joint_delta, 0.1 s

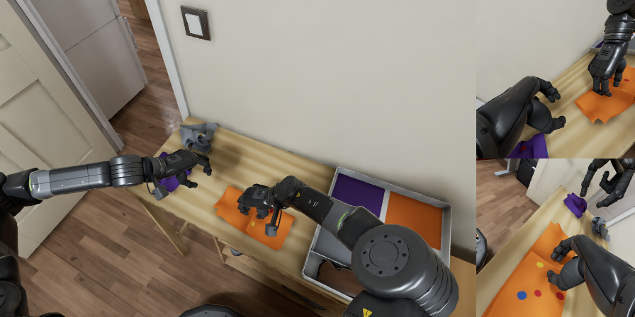R joints 103 9 -138 78 -11 27 101, 481 25 855, 0 1 -100, 0 100 1, 26, tips 15 29 123, 23 69 124, 6 70 124, -10 40 61, -21 40 55. L joints 57 66 -65 124 44 -47 53, 470 195 962, 20 -24 -95, -93 27 -26, 37, tips 15 -21 124, 24 -72 126, 6 -73 125, -10 -41 66, -21 -39 60. Torso joints 311. Base. Camera 182 -123 1613, 50 31 -81, 47 -88 -5

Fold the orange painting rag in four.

R500500500500500500500503t500497501i500500501m500500501r500501500l500501500 Lt500500500i500499500m500500500r500500500l500500500 B500500500
